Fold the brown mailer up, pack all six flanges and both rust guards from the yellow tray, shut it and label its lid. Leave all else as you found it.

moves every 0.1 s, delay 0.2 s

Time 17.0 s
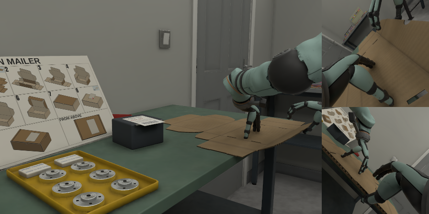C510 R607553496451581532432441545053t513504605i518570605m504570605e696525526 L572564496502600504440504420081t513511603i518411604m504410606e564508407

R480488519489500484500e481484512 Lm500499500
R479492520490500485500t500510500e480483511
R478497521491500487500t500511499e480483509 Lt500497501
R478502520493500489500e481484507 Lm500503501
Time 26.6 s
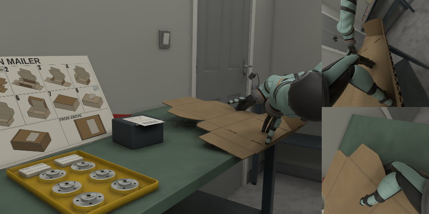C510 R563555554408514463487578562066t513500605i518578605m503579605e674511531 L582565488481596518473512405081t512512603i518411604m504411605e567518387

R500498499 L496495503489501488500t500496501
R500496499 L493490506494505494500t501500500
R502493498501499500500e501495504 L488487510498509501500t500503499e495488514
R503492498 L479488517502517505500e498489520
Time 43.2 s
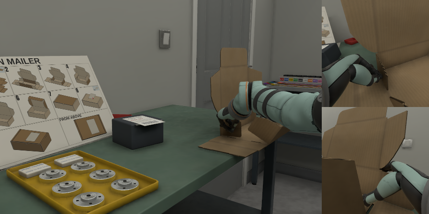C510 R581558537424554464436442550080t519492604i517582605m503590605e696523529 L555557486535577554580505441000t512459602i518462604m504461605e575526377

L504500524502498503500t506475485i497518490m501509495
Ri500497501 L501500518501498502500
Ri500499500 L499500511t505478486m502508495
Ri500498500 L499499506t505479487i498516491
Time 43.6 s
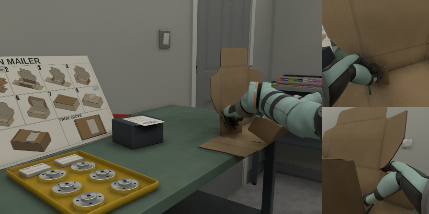C510 R581558537424554464436442550080t519491604i518580606m503590605e695523529 L558557496530577557582510444000t511457602i518462604m503460604e580530386

Ri500499500 L499498502500500501500t504482490i498514493m501506496
L500495499t505484491i498513493
Ri500501500 L502485494t504486492i498512493m502505497
L505473489500501499500t504491496i499509496m502503498
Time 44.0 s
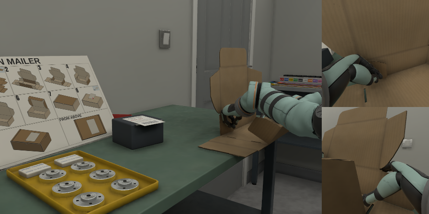C510 R581558537424554464436442550080t519491604i517579606m503590605e695523529 L558557498528577557583511445000t511457601i517462604m502461604e580530388

Ri501500500 L506471488t505482490i498514492m502506496
Rt477473481 L505476490t505477486i498518490m501509495
L503485494i498519489
hold
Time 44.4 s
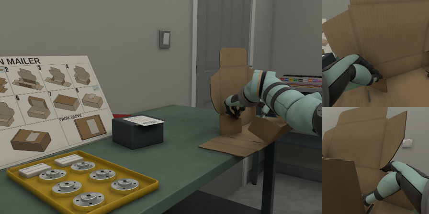C510 R581558537424554464436442550080t519491604i517580606m503590605e695523529 L560548495529577557582510444000t511457602i517461604m504460604e578529384

L500498500t504480488i498516491m500508495
Lt502493496i499507496m500504498
hold
Lt502491496i498508496
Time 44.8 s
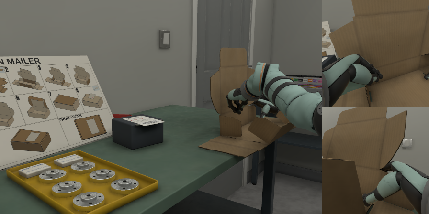C510 R581558537424554464436442550080t519491604i518580606m503590605e695523529 L561544493529577557582510444000t512456601i518462604m504460604e578528383

Lt504478486i495515492m501509495
Lt502487493i496508496m500506497
Lt502493497i497505498m501503498
Ri500499500 Lt502499500i499503499m501500500
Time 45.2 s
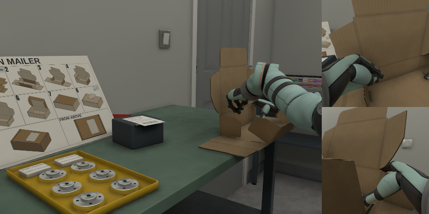C510 R581558537424554464436442550080t519491604i518580606m503590605e695523529 L561544493529577557582510444000t512454600i519464603m503462604e577528383

Lt505485491i498513492m502506496
Lt502495497i498507496m501503498
Lt502495498
Lt505481488i498515491m501508495
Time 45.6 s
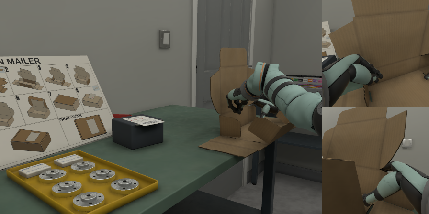C510 R581558537424554464436442550080t519491604i517579606m503590605e696523529 L561544493529577557582510444000t512454600i518464603m503461604e577528383

hold
hold
hold
hold
Ri500499500
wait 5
Ri500499501
Lm501507496
hold
Rt477474481
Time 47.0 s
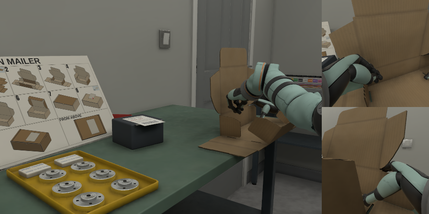C510 R581558537424554464436442550080t519491604i517578606m503590605e696523529 L561544493529577557582510444000t511452600i517465602m503462603e577528383

Ri501499500
L500499498t505483489i498513492m500505497
Ri501500500 L500499491500500499500t502498499i500499500m500492502
Rt476474482 L499499481500501498500t500531507i502472506m499466506
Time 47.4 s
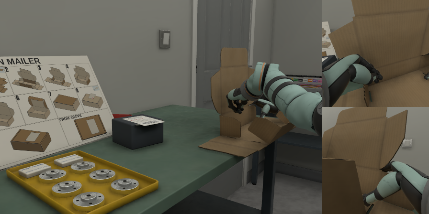C510 R581558537424553464436442550080t519491604i517579607m503590605e696523528 L561544493529577557582510444000t512453600i517465603m504463603e577528383

Ri500501500 L500499463501501496500t498551505i501450503m500449506
L500498447501501494500t498555504i501453503m500450506
Ri500501500 L501498439502501494500i501458503m499455507e501479437
Rt476474482i500501499 L500499438502501494500t501531496i499480496m500480498e503472435
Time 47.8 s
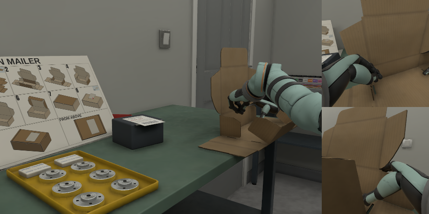C510 R581558537424553464436442550080t519492604i518580606m503590605e696523528 L561544484532575557582508444000t512453599i518460604m504461599e578527374

L501500439501502493500t502518495m499491498e506466438
Rt476476483 L501501440501502493500t503509497m500494499
Ri500499501 L498508445501502494500t501503500
L494519452501502495500t500499501
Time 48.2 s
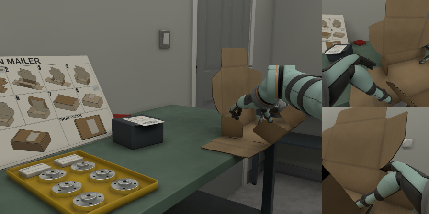C510 R581558536424554464435442550080t520490603i517581606m503590605e696523529 L562543457539571559582502443081t512509604i518415605m504414606e580516346

Rt475476483i501497501 L489534463
Ri501499500 L486547473i500497499e498492497
Ri501501499 L488549483
L493543493
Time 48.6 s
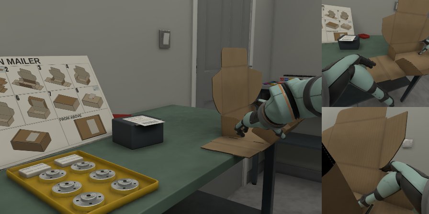C510 R581558536424554464436442550080t520490603i517580606m503590605e695523529 L560552436545567559580498441081t513511603i518414605m504410605e581499331

L502529504
Ri500499501 L508515513
Rt475476482i500498501 L508505513
L505499510
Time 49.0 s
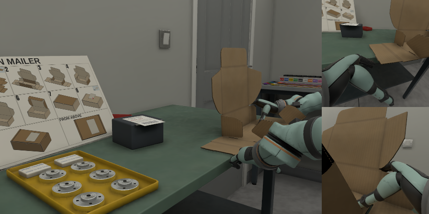C510 R581558536424554464435443550080t520490603i518581606m503590605e696523529 L558570432546567559580498441081t513510603i518412605m504410605e586509334

Rt475476482i500499500 L502498505
Ri500501500
hold
Rt475477483
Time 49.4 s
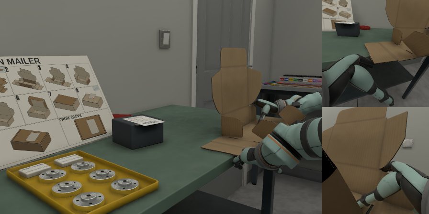C510 R581558536424554464436443551080t520490603i517580606m503590605e695523528 L560571436545567559581497441081t513511603i518412605m504410605e583509336

Ri501500500
Rt475478484
Ri501500499 L501499501
Rt474478484i501501499 L501499502
Rt474478484
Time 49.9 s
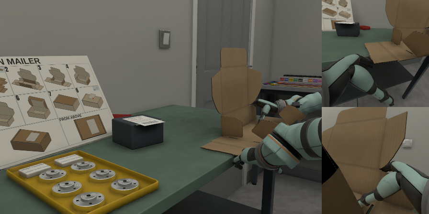C510 R581558536424554464436443551080t520490603i518582606m503590605e696523528 L560571436545567559581498441081t513511603i518412605m504410605e583509336

Ri500499501
Ri500497502
Rt473478483
Ri500498500 Le492492501
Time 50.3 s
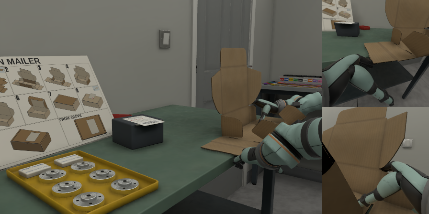C510 R581558536424554464435443550080t520490604i518582606m503590605e696523529 L560571437545567559581497441081t513511603i518412605m504410605e583509336

Ri500499500 L500499501i500499499e483483504
Rt473479484i500500499 Le480480506
Rt473480484i501503499 Le484483506
Ri501504498 Le489488505
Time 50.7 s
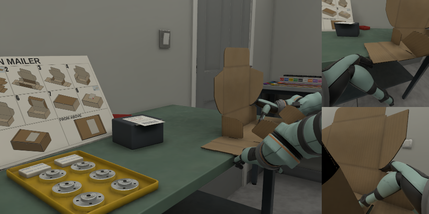C510 R581558536423553464436442551080t520490603i517581607m503590605e696523528 L561571437545567559581498441081t513511603i518413605m504410605e577504338

Ri501505498 L504494502i500497499e482478508
Ri500506498 L508489501500499500500e477469511
Rt473479484i500506498 L506480501e480466508
Ri500506498 L504472503i500497499
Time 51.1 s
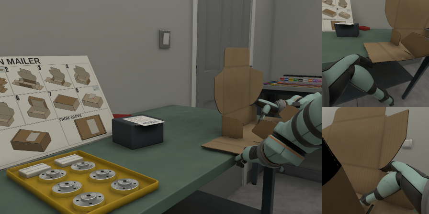C510 R581558536423553464436442551080t519490603i518584606m503590605e696523528 L562570437545567559581498441081t513511603i517413605m504410605e572498340

Ri501506498 L501470507
L497471513499500500500i501498499
L495474519498500501500
L495476524498501501500
